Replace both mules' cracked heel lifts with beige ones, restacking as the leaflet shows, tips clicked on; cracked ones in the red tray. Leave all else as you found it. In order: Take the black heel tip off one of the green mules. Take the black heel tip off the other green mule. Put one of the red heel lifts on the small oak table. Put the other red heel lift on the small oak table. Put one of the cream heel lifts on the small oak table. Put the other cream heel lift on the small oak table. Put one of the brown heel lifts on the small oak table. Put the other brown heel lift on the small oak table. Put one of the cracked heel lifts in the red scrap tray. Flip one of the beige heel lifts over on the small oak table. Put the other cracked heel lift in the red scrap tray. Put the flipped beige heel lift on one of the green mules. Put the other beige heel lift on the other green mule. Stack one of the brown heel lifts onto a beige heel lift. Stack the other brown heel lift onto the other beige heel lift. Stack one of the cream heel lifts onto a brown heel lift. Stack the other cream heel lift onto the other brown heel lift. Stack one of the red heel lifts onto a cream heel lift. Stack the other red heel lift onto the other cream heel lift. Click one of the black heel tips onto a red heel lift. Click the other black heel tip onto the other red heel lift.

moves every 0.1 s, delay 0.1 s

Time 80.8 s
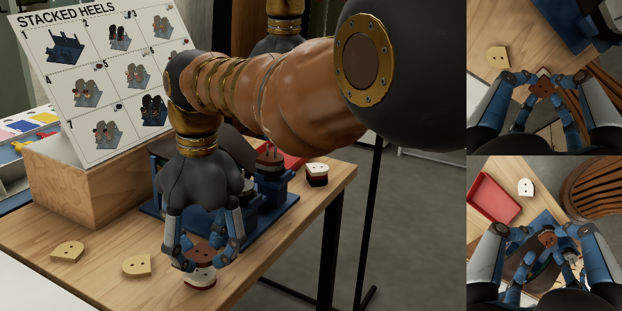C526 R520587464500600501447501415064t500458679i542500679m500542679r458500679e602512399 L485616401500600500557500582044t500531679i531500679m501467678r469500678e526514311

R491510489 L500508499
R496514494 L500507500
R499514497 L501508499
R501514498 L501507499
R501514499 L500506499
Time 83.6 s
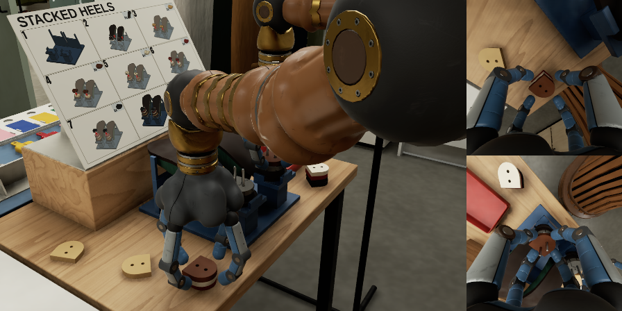C526 R516602460500600500443500418044t500468679i532500678m500532679r470500678e600512400 L485622401500600500557500582067t500543679i543500679m501457679r457500679e525514313

Rm500486494 L500498499
L500494499
L501489499
L501483499
L500480499500502500500
L498479500500507500500
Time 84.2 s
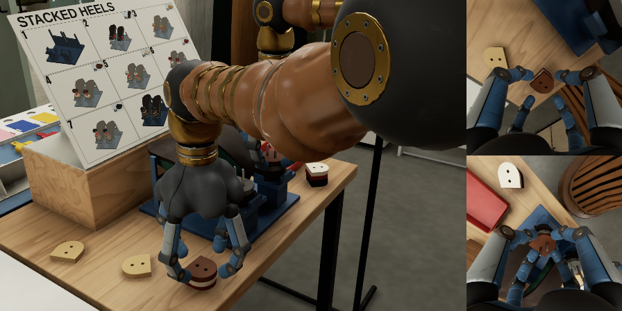C526 R516602460500600500443500418044t500468679i532500678m500532679r470500678e600512400 L485618401500600500557500582067t500543679i543500679m501457679r457500679e526514311

L495481501499511500500
L494483501499514500500
L495487501500513500500
L496491500500510500500
L498495499500506500500
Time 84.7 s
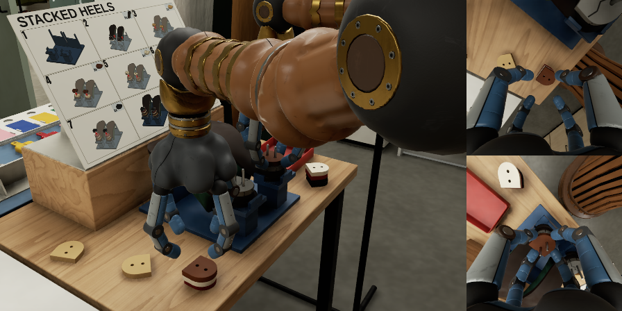C526 R516602460500600500443500418044t500468679i532500678m500532679r470500678e600512400 L482608402500600500572500569067t500543679i543500679m501457679r457500679e526514310

hold
hold
hold
hold
R500496499 L499499500500502500500
R500492499 L498499500500506500500
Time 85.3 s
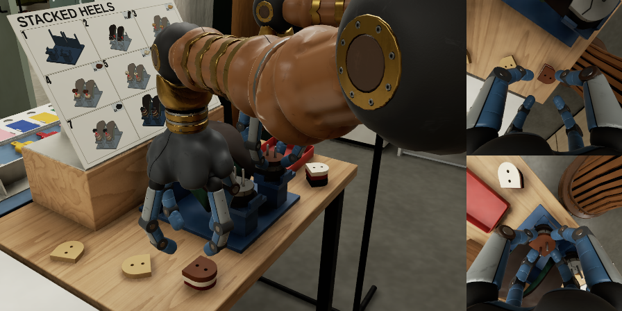C526 R516602460500600500443500418044t500468679i532500678m500532679r470500678e600512400 L481607402500600500576500565067t500543679i543500679m501457679r457500679e526514310

R501489499 L496499500500510500500
R501487499t500511495m499486494r512501495 L494499501500514500500
R501487499 L493499502500516500500
R501488499 L493498502500516500500
R500488499 L493498502500517500500
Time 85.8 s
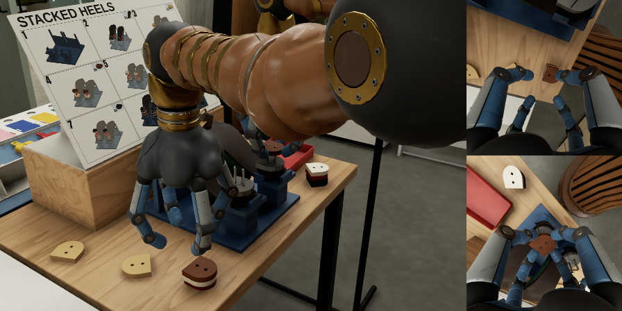C526 R517595460500600500443500418044t500468679i532501678m500532679r469501678e600512399 L478607403500600500589500545067t500543679i543500679m501457679r457500679e525514312

R500488499 L492499501500517500500
R501488499 L492499501500517500500
R502488500 L493499501500517500500
R503490501500499500500 L493499501500517501500
R505492503500497500500 L493499502500517501500
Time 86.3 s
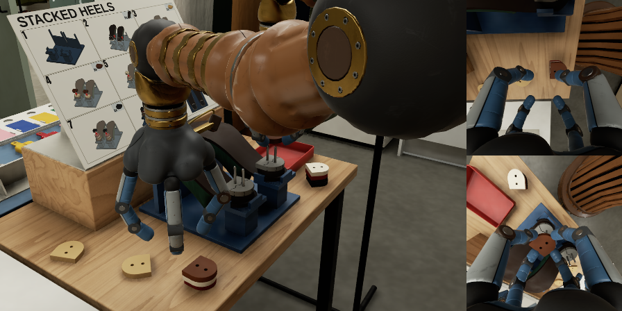C526 R517589460500600500444500417044t500468679i532501678m500532679r469501678e601512399 L474606404500600500599500513067t500543679i543500679m501457679r457500679e523514315

R511495508500493499500 L492499502500517500500
R517497513500488499500e501500498 L492499502500517500500
R522499517500485500500 L492498502500516500500
R525500520500484500500i487501495m499487494 L492498501500516500500
R526500521500483500500 L493499501500517500500
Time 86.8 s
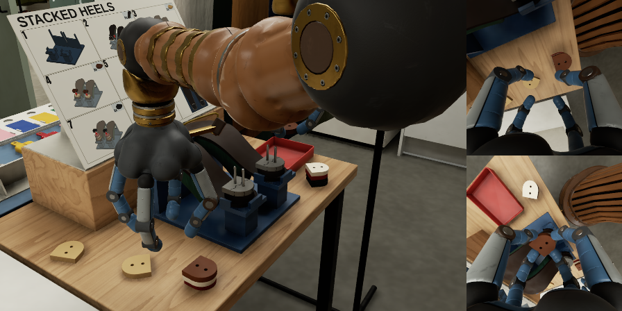C526 R525588468500600500461500408044t500468679i532501678m500532679r469501678e602512398 L469606406500600500598500480067t500543679i543500679m501457679r457500679e521514318

R526500521501483500500 L493499502500517500500
R526502521501483500500 L493499502500517500500
R524505519500483500500 L493500501500517500500
R520510516501484499500 L493501501500517500500
R517515514501486499500 L492502501501516500500
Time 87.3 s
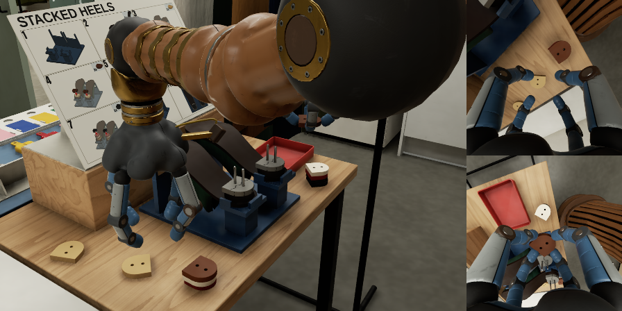C526 R539590480500600500494500400044t500469678i531501679m499532679r469501678e605512399 L465606407500600499586500449067t500543679i543500679m501457679r457500679e519513321

R514524510501488500500 L493504500501516500500
R511531507501490500500 L493506500500517500500
R508532504501492500500 L493506501500517501500
R505529503501494500500 L493506501500517501500
R503522502501496500500 L494507500500517500500
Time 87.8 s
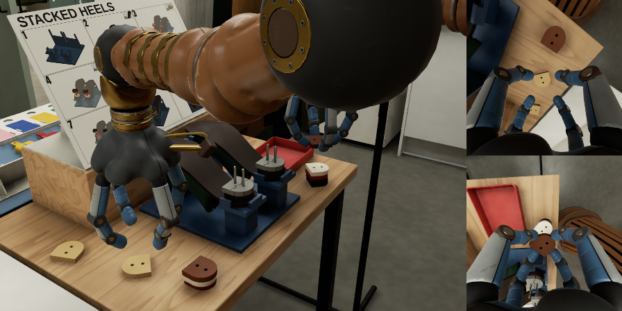C526 R545605485501600500514500401044t500469678i531502679m499532679r469501678e605512402 L461609408500600500564500424067t500543679i543500679m501457679r457500679e516513323

R502516500501497500500 L494507500500517500500
R502511499i487499494m500486494r512501495 L493507500500517500500
R502508498 L493507500500516500500
R501507499500500501500 L494506501501516500500
R500507499 L495506500501515500500
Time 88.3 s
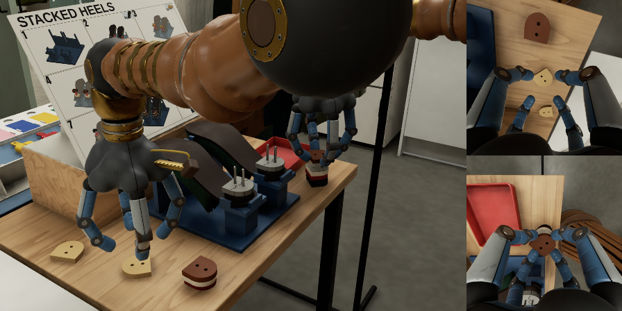C526 R546613485501600500518500402044t500469678i531501678m500532679r469501679e603512404 L457614409500600500536499407067t500543679i543500679m501457679r457500679e513512327

R500507499 L496504500500511500500
R500508499 L497502500500507501500
R500506500
R501505499
L501499498500500500500
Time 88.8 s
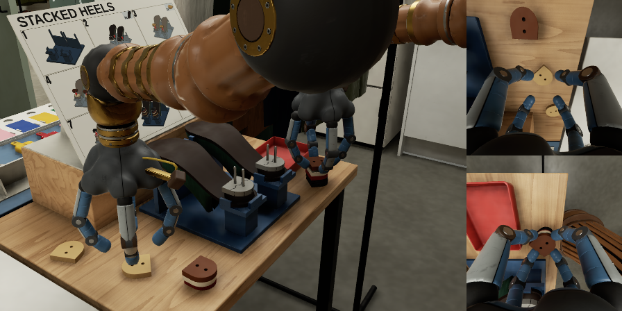C526 R545618486500600500518500402044t500469678i531501678m500532679r469501679e602513405 L455615410500600500521500402067t500543679i543500679m501457679r457500679e512512329

hold
hold
hold
L500500499
hold
hold
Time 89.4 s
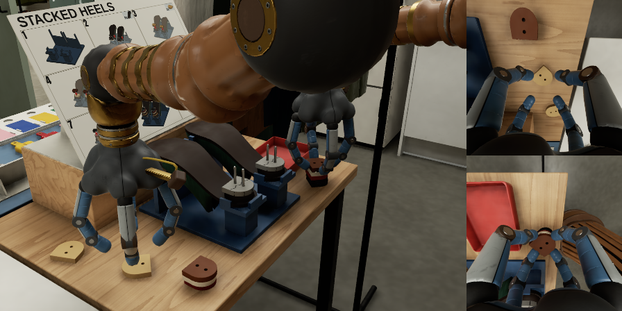C526 R545618486500600500518500402044t500469678i531501678m500532679r469501679e602513405 L455615409500600500521500402067t500543679i543500679m501457679r457500679e512512329

hold
R500499499500499500500t500505498i494500498m500493498r506501498 L501502499
Rt500499500i499500500m500499500r501500500 L501506499
Ri501500500m500501500r499500500 L501510499
Rt500498500i501500500m500501500r499500500 L501512499500501500500
R501496498i502500499m500502499r498500499 L502513499
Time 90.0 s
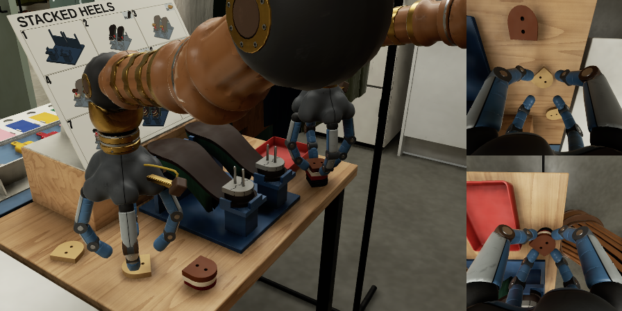C526 R545618486500600500519500402047t500467679i533501679m500534679r468501679e602513405 L455619409500600499521500402067t500543679i543500679m501457679r457500679e511511330

R501492498t500498499i503500499m500502499r497500499 L502511500
R501485498t500492500i508499500m500508500r491500500 L501508499
R500479498500501500500t500491500i509499500m500508500r491499500e500499495 L500506498
R498475498500503500500 L500505498
R497472497500505500500 L501505499
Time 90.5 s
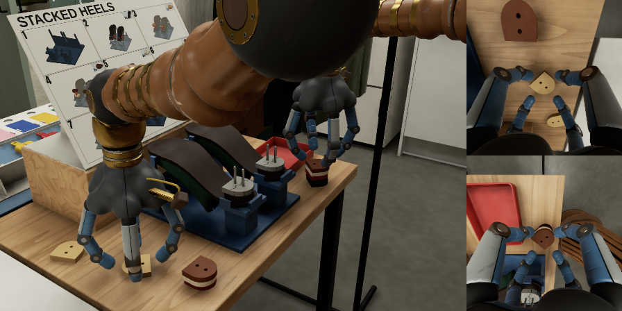C526 R545611485500600500517500402064t500458679i541500678m500541679r459501679e603512403 L455625410500600499520499402067t500543679i543500679m501457679r457500679e510511332

R496466496500508500500 L501504499
R495461495499511500500 L500504499
R491465492499512500500
R487473489500513499500
R484482485500515499500
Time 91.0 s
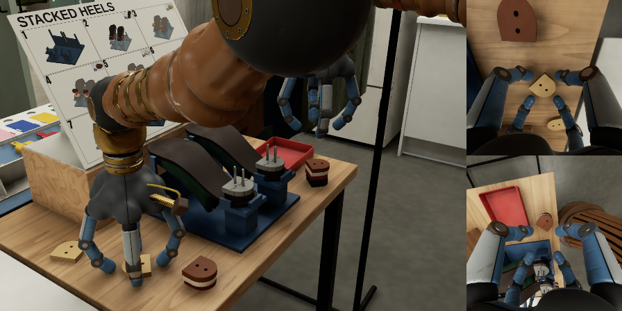C526 R542592483500600501499501400066t500457678i543500678m500543679r457500678e605511400 L455627410500600499520499402067t500543679i543500679m501457679r457500679e509510333

R480489481499517500500
R477494478499517500500
R476496477500517500500
R475496477500517500500
R475496477499517500500
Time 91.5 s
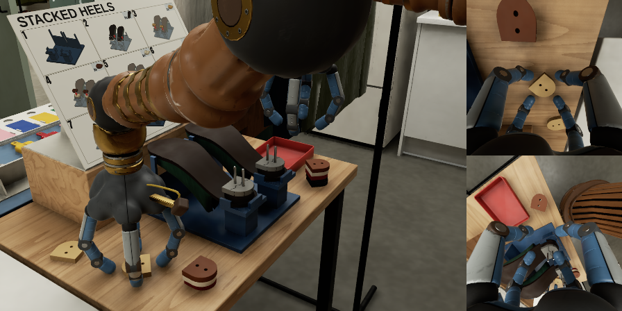C526 R530588472501600501467501406066t500457678i543500678m500543679r457500678e604511399 L455627410500600499521500402067t500543679i543500679m501457679r457500679e509510333

R476496477499516501500
R479498479500515501500
R483503483500510500500
R488509487
R493512492500501501500
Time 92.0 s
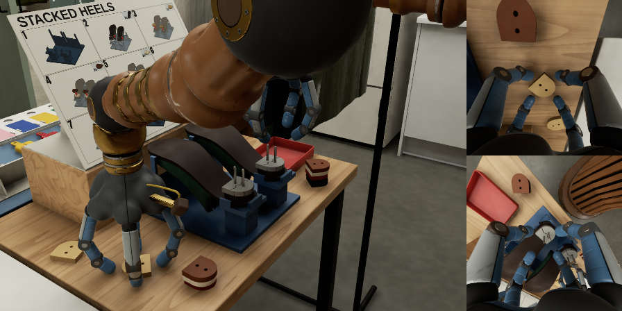C526 R518588462501600501444501417066t500457678i543500678m500543679r457500678e601512399 L455627410500600499521500402067t500543679i543500679m501457679r457500679e509510333

R498513496
R501514498
R501514499
R501514499
R501514499
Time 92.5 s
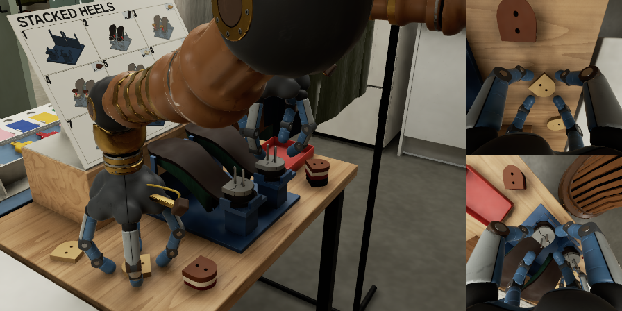C526 R517596460500600500444500417066t500457678i543500678m500543679r457500678e601512400 L455627410500600500521500402067t500543679i543500679m501457679r457500679e509510333

R501514499
R500513499
R501511499500500500500
R501507499
R502505499r498500501
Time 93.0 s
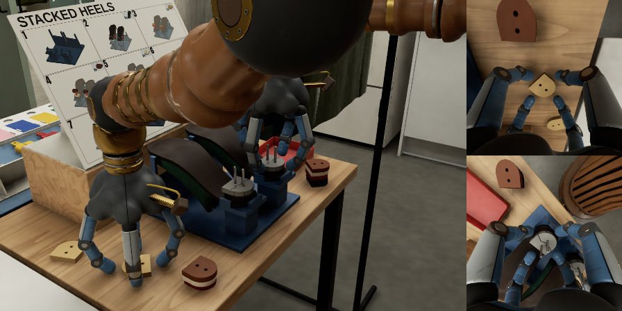C526 R516603461500600500444500417066t500457678i543500678m500543679r459500677e600512400 L455627410500600500521500402067t500543679i543500679m501457679r457500679e509510333

R502504498r497500502
Rr496499503
Rr495499503
Rr495500503
Rr494500504
Rr493500504
hold
Rr492499504
Rr491499504
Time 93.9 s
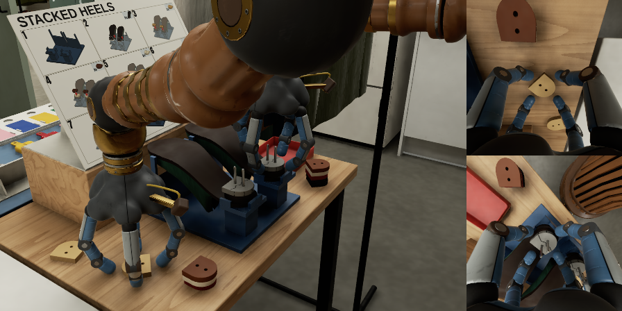C526 R516603461499600501444500417066t500457678i543500678m500543679r460500678e600512400 L455627409500600500521500402067t500543679i543500679m501457679r457500679e509510333

hold
Rr490500504 L501499501
Rr490500505
Rr489500505
L500500499
Rr488500505
R502505499499500499500m500499500r497500502e495501499
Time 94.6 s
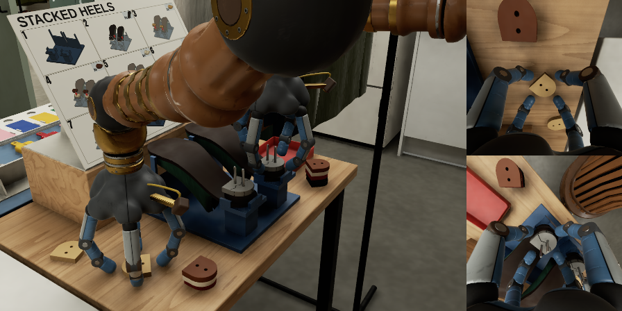C526 R516603460499600501444500417066t500457678i543500678m500543679r459500678e600512400 L455627410500600500520500402067t500543679i543500679m501457679r457500679e509510333

R502504498500500500500t500503499i495500499m500495498r504500499
R503503498501500502500t500506498i491500497m500490497r509500497
R503502497502500503500t500509497i487500496m500487496r512500496
R502499498503500504500t500507498m500490497r510500497
R502497498503500504500t500505499i494500498m500493498 Li500499499
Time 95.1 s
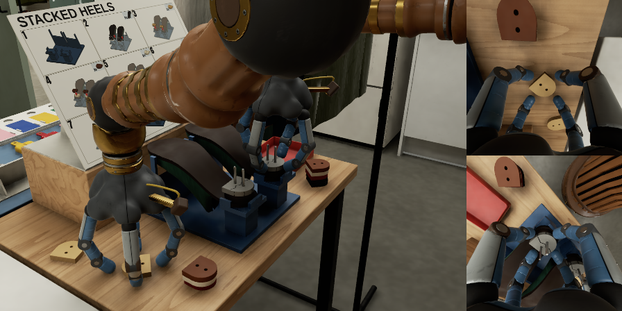C526 R517604460495600503444500417052t500463677i535500676m500535676r467500676e602512397 L455627410500600499520500402067t500543679i543501679m501457679r457500679e509510333

R501499498503500504500t500494503i508500504m500509504r488500504
R501500499503500503500t500493503i510500504m501512504r485500505
R501500499502500503500t500492503i510500504m501512504r488500504 Li501500500
R501501499502500503500t500498501i503500501m500503501r497500501
R501500499502500503500t500501500i499500500m500499500
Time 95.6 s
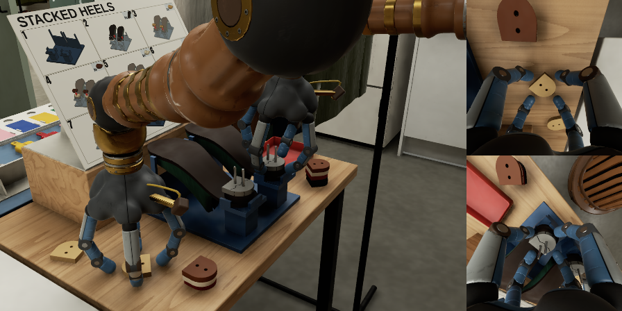C526 R517603460488599508444500417064t500458679i542500679m500542679r459500679e607510393 L455627410500600500521500402067t500543679i543500678m501457679r457500679e509510333

Ri498500499m500497499
Ri498500499
R501500499
hold
hold
hold
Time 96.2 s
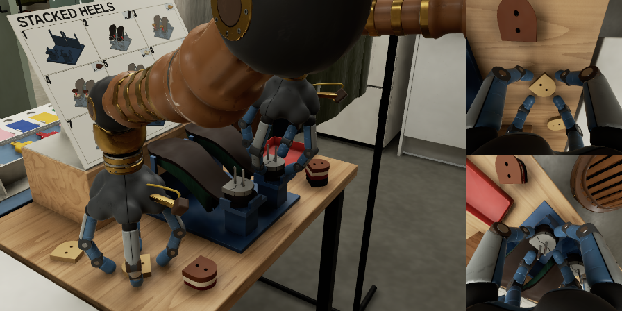C526 R517604460486598510444500417062t500459679i541500679m500541679r459500679e608510392 L455627410500600500521500402067t500543679i543500678m501457679r457500679e509510333

hold
Rt500506500i495500500m500495500r506500500 Lt500495500i496500500m499505500r505500500
L501500499
Rt500506500i495500500m500495500r506500500 Lt500495500r505500500
Rt500506500i501500500m500495500r506500500 Lt500495500i496500500m500505500r505500500
Rt500501500i501500500m500495500r506500500 Lt500495500i496500500m500505500r505500500
Rm500494500r506500500 Lt500495500i496500500m500505500r505500500
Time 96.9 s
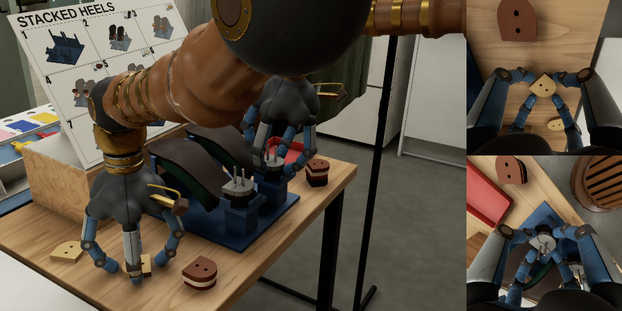C526 R517604460486598510444500417050t500466680i538500679m500535679r466500679e608510392 L455627410500600500521500402055t500537679i539500678m500462679r463500679e509510333

Rm500500499r506500500 Lt500495500i496500500m500505500r505500500
Rt500504499i498500499m500497499r502500499 Lt500500499i496500501m501500500r505500500
Rt500508497i492500497m499492496r506500496 Lt500500499i496500500r501500499
Rt500510496i487500495m499486495r511500494 Li495500500m500500499
Rt500511495i486500495m499484493r513500494 Lt500498500i497500499m499504499r504500499
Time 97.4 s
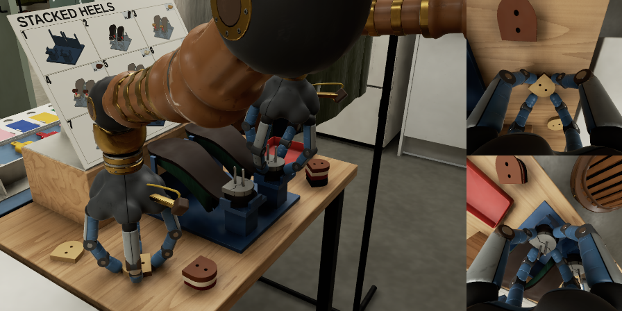C526 R517604460486598510444500417048t500466680i538500679m501534679r470500679e608510392 L455627410500600500521500402050t500534679i534500679m501465679r468500679e509510333

Ri488500496 Lt500494498i493500497m500509497r510500497
Rt500511495i490500496 Lt500491496i489500494m500514494r515500494
Rt500510496i492500497m499486494r509500496 Lt500490496i487500494m500514494r516500493
Rt500508497i496500499m499489496r504500499 Lt500491496
Rt500509496i495500499m499488495 Lr514500494
Rt500510496i494500498m499486494r503500499
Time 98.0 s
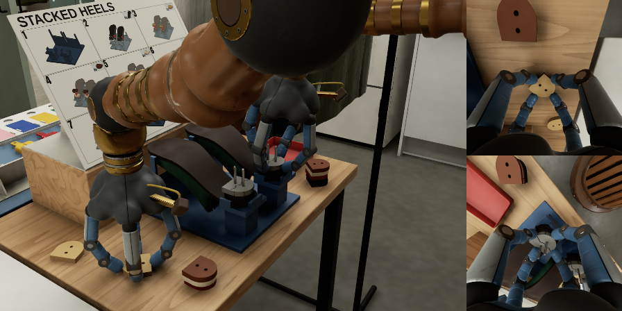C526 R517603460486598510444500417047t500466679i534500677m500533679r475500676e608510392 L455627410500600500521500402046t500532678i532500678m500467678r469500679e509510333

Rt500511495i493500497m499485493r504500498
Rt500512495i492500497m500484493r505500498
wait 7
Rr504500499
hold
hold
hold
hold
hold
hold
Ri492501498m500483493r503500500
hold
hold
Ri503500500m500490496r497500500
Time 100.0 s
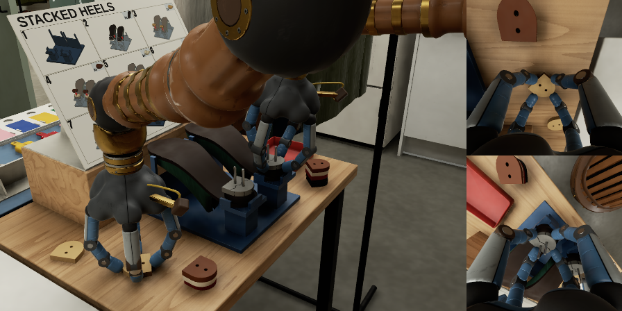C526 R517603460486598510444500417046t500467679i534500678m500533679r475500677e608510392 L455627410500600500521500402046t500532678i532500678m500467678r469500679e509510333

hold
hold
Ri503500500r497500500
hold
Ri503500500m500493497r497500500
hold
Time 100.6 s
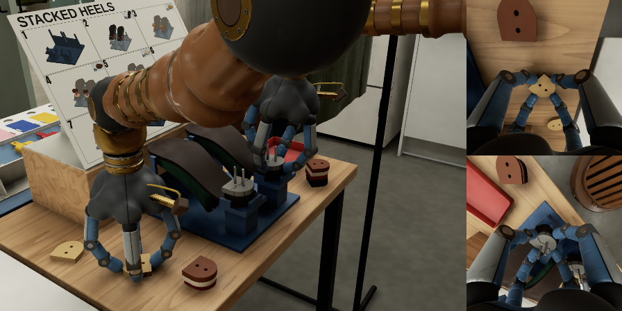C526 R517603460486598510444500417046t500467679i537500677m501533679r473500676e608510392 L455627410500600499521500402046t500532678i532500678m500467678r469500679e509510333

Rr497500500
Rm500491496
Rt500509496m500490496r497499500
hold
Rr497500499
Li489500495m501513495r515500493
R500498498
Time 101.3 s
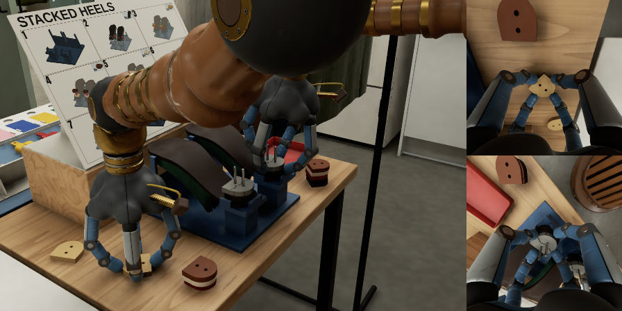C526 R517604460486598510444500417047t500469679i539500677m501535679r468500675e608510392 L455627410500600499521500402046t500532678i532500678m500467678r469500679e509510333

R500496498
R500495498
R500495499
R500495499
R500494498
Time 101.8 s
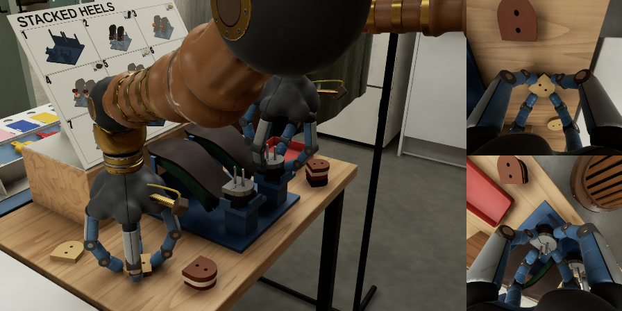C526 R517602460486598510444500417047t500469679i539500677m501535679r467500675e608510392 L455627410500600499521500402046t500532678i532500678m501467679r470500678e509510333

R501494498
R501495499
R500497499
hold
hold
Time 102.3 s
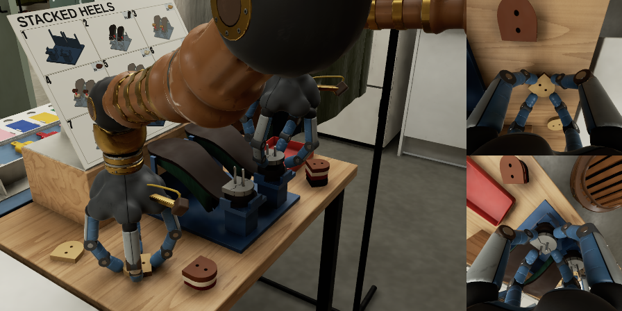C526 R517600460486598510444500417047t500469679i539500677m501535679r467500675e609509392 L455627410500600500521500402046t500532678i532500678m501467679r470499678e509510333

hold
hold
Lt500491496m499513495r514501494
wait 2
R500497499 L501497499
R501494498 L500493499
R501492498 L500490499
R501492499 L500488499
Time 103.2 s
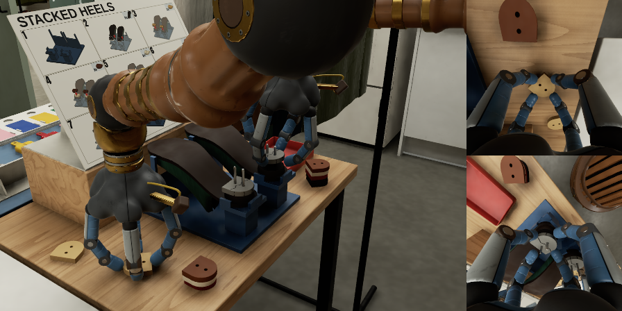C526 R517599460486598510444500417047t500469679i539500677m501535679r467500675e609509392 L455626410500600499520499402046t500532678i532500678m501467679r470500678e509510333

R501492499 L501489498
R501491499 L501490498
R501491499 L501490498500497500500
R501492500 L501490498500492500500
R501492500 L502491497500487500500
